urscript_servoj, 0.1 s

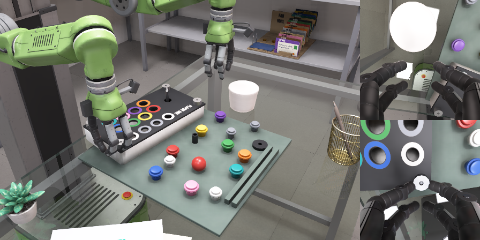R joints -6 -42 92 54 48 -131 66, 423 -161 68, 0 0 -100, 98 -20 0, 18, tips 18 -14 147, 18 20 147, -18 12 146, -18 -9 147. L joints 4 -18 86 43 123 144 -142, 494 228 119, 0 0 -100, 16 -99 0, 40, tips 19 28 147, 18 -28 147, -18 -28 147, -18 28 147. Torso joints 650. Base. Camera 912 -599 551, -47 69 -55, 84 55 -2
servoj([-0.1050, -0.7340, 1.6049, 0.9444, 0.8367, -2.2893, 1.1455]) # right
rq_move(219) # right
set_thumb([0.018, -0.014, 0.147]) # right
set_index([0.018, 0.020, 0.147]) # right
set_middle([-0.018, 0.012, 0.146]) # right
set_ring([-0.018, -0.009, 0.147]) # right
servoj([0.0738, -0.3173, 1.4955, 0.7569, 2.1463, 2.5111, -2.4795]) # left
rq_move(174) # left
set_thumb([0.019, 0.028, 0.147]) # left
set_index([0.018, -0.028, 0.147]) # left
set_middle([-0.018, -0.028, 0.147]) # left
set_ring([-0.018, 0.028, 0.147]) # left
set_torso([0.650])
set_base([0.000, 0.000, 0.0000])

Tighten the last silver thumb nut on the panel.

servoj([-0.1140, -0.7584, 1.6322, 0.9265, 0.8173, -2.2647, 1.2865]) # right
rq_move(224) # right
set_thumb([0.018, -0.013, 0.147]) # right
set_index([0.018, 0.018, 0.147]) # right
set_middle([-0.018, 0.007, 0.146]) # right
set_ring([-0.018, -0.005, 0.147]) # right
rq_move(175) # left
set_middle([-0.018, -0.027, 0.147]) # left
set_base([0.000, 0.000, 0.0001])
